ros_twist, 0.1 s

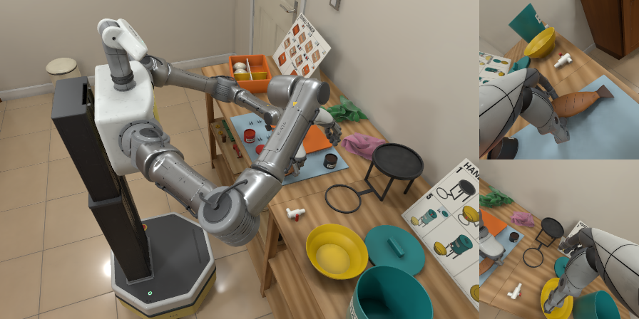R 553 -332 1241, 0 0 -100, 100 0 0, 104, tips 9 -10 133, 25 112 135, 7 113 135, -11 113 131. L 609 -139 894, 0 0 -100, -4 100 0, 24, tips 15 -23 122, 17 -78 123, 7 -49 68, -11 -47 60. Base. Camera 144 -972 1919, 20 66 -72, 96 -28 0

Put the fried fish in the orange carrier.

right_twist: {linear: {x: 0.000, y: 0.000, z: 0.000}, angular: {x: 0.00, y: 0.00, z: 0.00}}
right_gripper: {position: 0.104}
right_thumb: {thumb_x: 0.000, thumb_y: 0.000, thumb_z: 0.000}
right_index: {index_x: 0.000, index_y: 0.000, index_z: 0.000}
right_middle: {middle_x: 0.000, middle_y: 0.000, middle_z: 0.000}
right_ring: {ring_x: 0.000, ring_y: 0.000, ring_z: 0.000}
left_twist: {linear: {x: 0.006, y: -0.002, z: 0.048}, angular: {x: 0.00, y: 0.00, z: 0.00}}
left_gripper: {position: 0.009}
left_thumb: {thumb_x: 0.000, thumb_y: 0.000, thumb_z: 0.000}
left_index: {index_x: 0.000, index_y: 0.000, index_z: 0.000}
left_middle: {middle_x: 0.000, middle_y: 0.000, middle_z: 0.000}
left_ring: {ring_x: 0.000, ring_y: 0.000, ring_z: 0.000}
cmd_vel: {linear: {x: 0.000, y: 0.000}, angular: {z: 0.00}}
